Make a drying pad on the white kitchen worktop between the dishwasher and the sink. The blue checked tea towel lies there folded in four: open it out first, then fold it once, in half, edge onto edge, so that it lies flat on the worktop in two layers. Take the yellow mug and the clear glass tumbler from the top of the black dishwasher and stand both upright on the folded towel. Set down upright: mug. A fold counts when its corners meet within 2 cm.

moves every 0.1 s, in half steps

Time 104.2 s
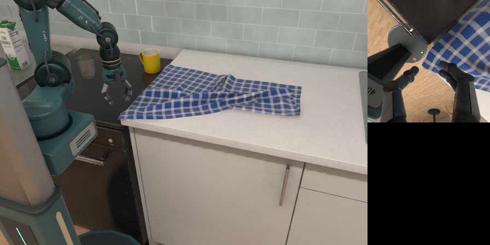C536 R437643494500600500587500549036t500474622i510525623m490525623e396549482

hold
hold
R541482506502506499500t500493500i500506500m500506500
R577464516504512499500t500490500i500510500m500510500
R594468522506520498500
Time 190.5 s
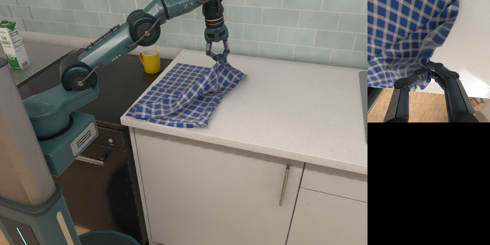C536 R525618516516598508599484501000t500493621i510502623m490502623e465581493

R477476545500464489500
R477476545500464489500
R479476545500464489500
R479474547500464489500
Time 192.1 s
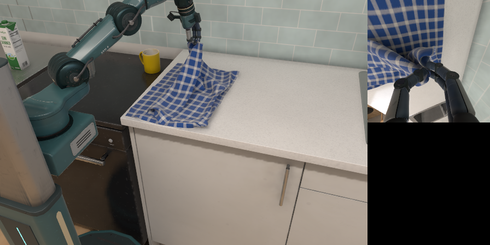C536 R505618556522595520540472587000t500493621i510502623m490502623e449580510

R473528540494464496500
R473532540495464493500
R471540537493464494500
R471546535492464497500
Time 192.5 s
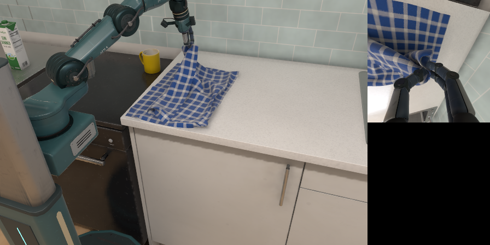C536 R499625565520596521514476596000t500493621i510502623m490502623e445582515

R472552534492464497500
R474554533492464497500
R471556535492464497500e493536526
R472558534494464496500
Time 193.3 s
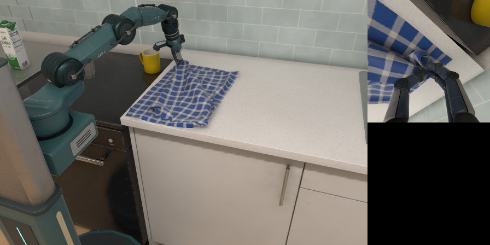C536 R488650579516596522466485593000t500493621i510502623m490502623e440593523

R495520504501492497500
hold
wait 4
R500498496
hold
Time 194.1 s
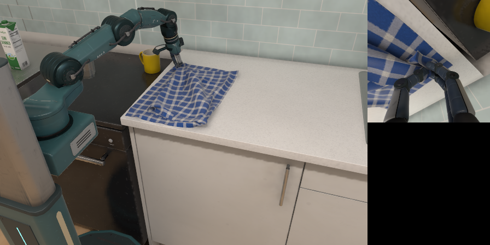C536 R487653579517596522463485592000t500493621i510502623m490502623e440593524

hold
R501500497
hold
R500498496501502502500
R503488492501514504500
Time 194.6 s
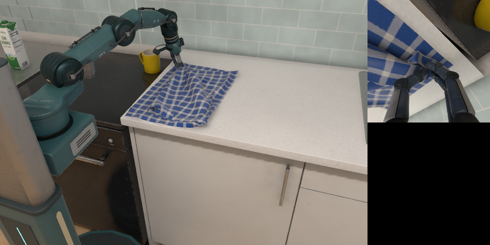C536 R488653579516596522463485592000t500493621i510502623m490502623e440594523

R508480488503528507500
R509476486505534509500
R511478485505536509500
R509478486505536509500
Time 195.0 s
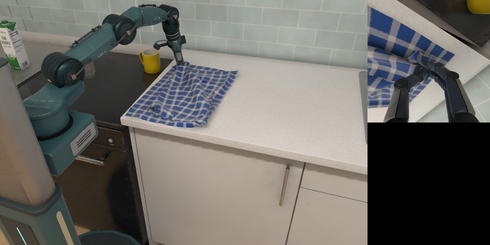C536 R490648577516596522486480597000t500493621i510502623m490502623e441592522

R509478486504536509500
R506484489504536509500
R503490492505536509500
R502494493505534507500e501508502
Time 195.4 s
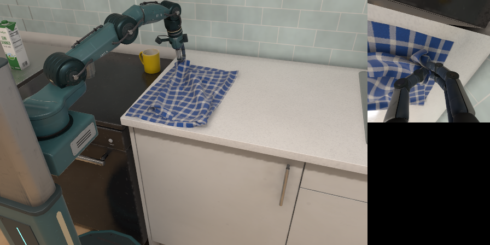C536 R491645576515597520510478597000t500493621i510502623m490502623e443591521

R500496494505534507500
R500496496505536509500
R502496495505536509500
R503496492505536507500
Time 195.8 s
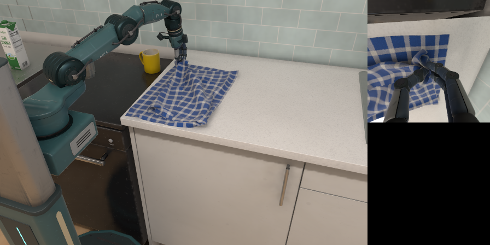C536 R491645575515597520539476589000t500493621i510502623m490501622e443592521

R502496493505534507500
R500496496505534509500
R500498496505536509500
R500500496505536507500
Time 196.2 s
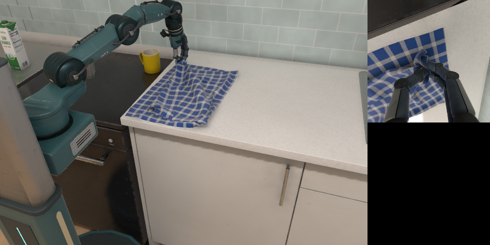C536 R492644574515597520560476577000t500494621i510502623m490501622e444592521

R499502498505536507500
R497502499505536507500t500524484
R499504498505536509500
R499504498507534508500
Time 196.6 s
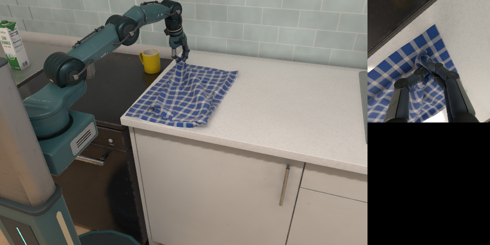C536 R492645575514597519581477554000t500494621i510502623m490501622e444593522

R499504498507534506500e496512501
R496502500505536507500
R496504500505536507500
R497506499507536506500
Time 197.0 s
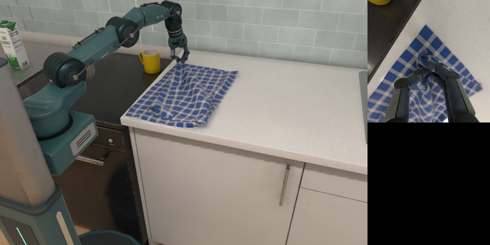C536 R491646575515597519593480530000t500494620i510502623m490500622e443594522

R497508499507536506500
R497514499505536509500
R497520499505534509500
R498522501505534507500
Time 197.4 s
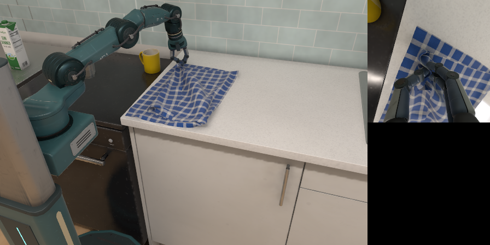C536 R491649575514597519599485504000t500494620i510502623m490500622e443595522

R496522501505532507500
R497512499504522505500
R497504497503508501500
hold
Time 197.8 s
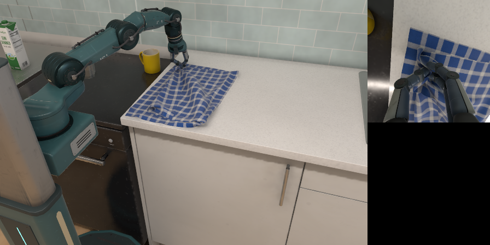C536 R491652576514597519599488488000t500494620i510502623m490500622e443597523

R499500498
hold
hold
hold
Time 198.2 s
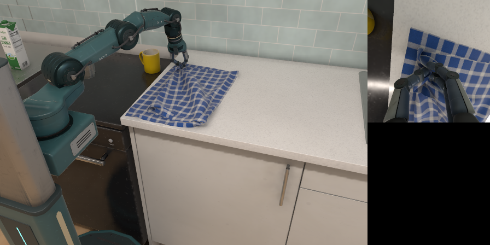C536 R491652576515597519599488488000t500494620i510502623m490500622e443597523

R478492500497502503500
R456486502494504507500
R445486502491504510500
R444492500489504511500
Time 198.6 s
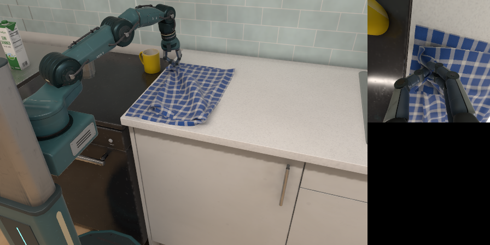C536 R482650577510598514599492486000t500494620i510503623m490500622e439594524

R448500499489506511500
R450506498488504509500e480506514
R460508496490502508500
R473508496
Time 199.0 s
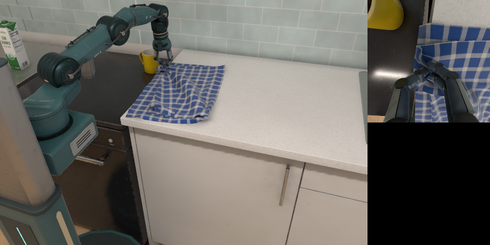C536 R472652577504600507599497485000t500494620i510503623m490500622e435594527

R485506495497502503500
hold
R501500497500500500500
hold
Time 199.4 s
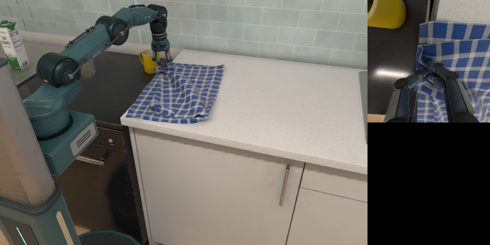C536 R471652577504600506599497484000t500494620i510503623m490500622e434594527

hold
R508472493
R518444487502500499500
R533426474504500499500
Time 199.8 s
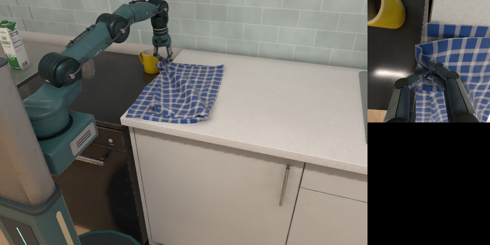C536 R473645575504600507599497485000t500494620i510503623m490500622e435592526

R545420466507502495500
R553422460509502495500
R558426456508504493500
R561430453509504490500e525478471
